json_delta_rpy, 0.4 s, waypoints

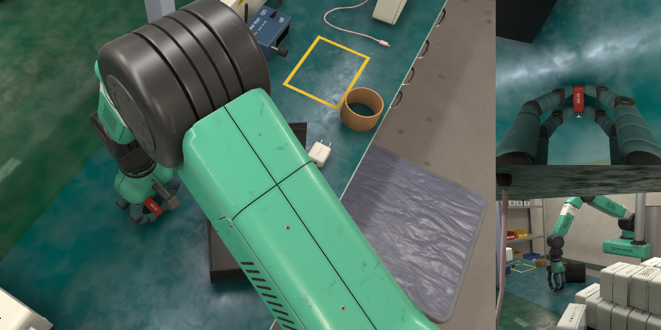R 246 498 15, 0 0 -100, -97 23 0, 13, tips 19 -14 146, 18 15 146, -18 15 146, -18 -15 146. Camera 10 186 765, 46 23 -86, 51 -86 4

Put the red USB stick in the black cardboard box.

{"arm": {"position": {"x": 0.0, "y": -0.1, "z": 4.0}, "grip": 0.00, "thumb": {"thumb_x": -0.3, "thumb_y": 9.9, "thumb_z": -4.2}, "index": {"index_x": 0.0, "index_y": -13.9, "index_z": -5.2}, "middle": {"middle_x": 0.0, "middle_y": -12.4, "middle_z": -5.0}, "ring": {"ring_x": 0.0, "ring_y": 12.3, "ring_z": -5.1}}}
